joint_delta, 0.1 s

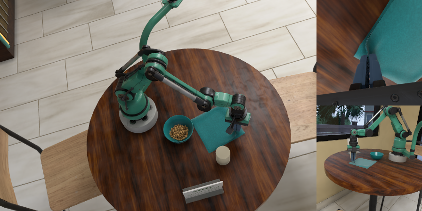R joints -17 42 135 0 90 -86, 357 110 777, 0 0 -100, -97 -23 0, 2. Camera 560 -387 1866, -39 35 -85, 84 52 -17

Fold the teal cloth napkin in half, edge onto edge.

R500488491500500500501
